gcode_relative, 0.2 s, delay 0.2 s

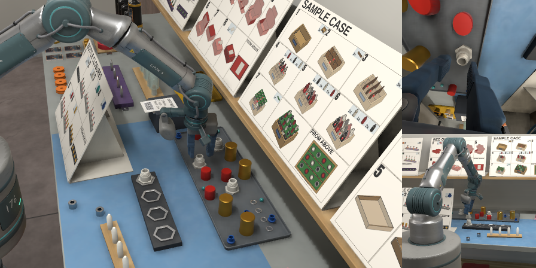R 662 188 52, -5 27 -96, -99 -13 1, 38. Base. Camera 713 -993 881, -2 84 -54, 100 4 2

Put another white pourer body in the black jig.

G91 G1 X0.5 Y0.6 Z-3.3
